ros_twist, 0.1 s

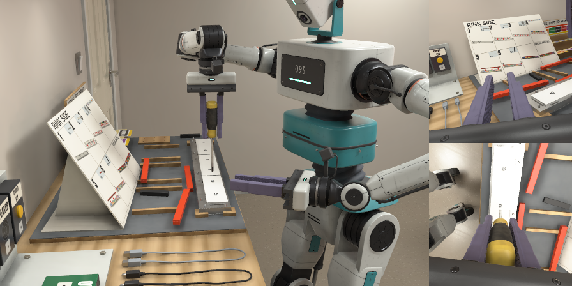R 410 -35 180, 0 0 -100, 91 -42 0, 29. L 466 213 130, 69 -72 0, -72 -69 0, 24. Base. Camera 972 1128 531, -42 -86 -28, -90 44 -1

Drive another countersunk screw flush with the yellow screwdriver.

right_twist: {linear: {x: 0.005, y: 0.009, z: 0.002}, angular: {x: -0.02, y: 0.00, z: 0.18}}
right_gripper: {position: 0.019}
left_twist: {linear: {x: 0.000, y: 0.000, z: 0.000}, angular: {x: 0.00, y: 0.00, z: 0.00}}
left_gripper: {position: 0.024}
cmd_vel: {linear: {x: 0.000, y: 0.000}, angular: {z: 0.00}}
